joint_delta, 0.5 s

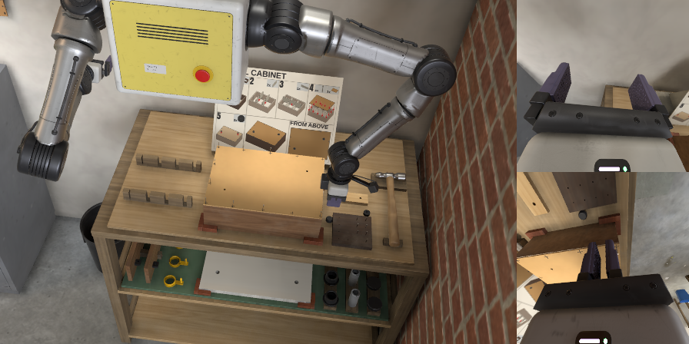R joints 15 82 -115 119 -17 -39 17, -15 -432 181, 0 0 -100, -100 0 0, 12. L joints -54 7 19 140 36 -12 158, 249 342 392, 97 5 -22, 3 -100 -8, 94. Torso joints 611. Base. Camera -1106 -267 1416, 69 4 -73, 11 -99 5

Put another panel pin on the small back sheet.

R492510530354452654559501 L500500501500500500500500 B500500500
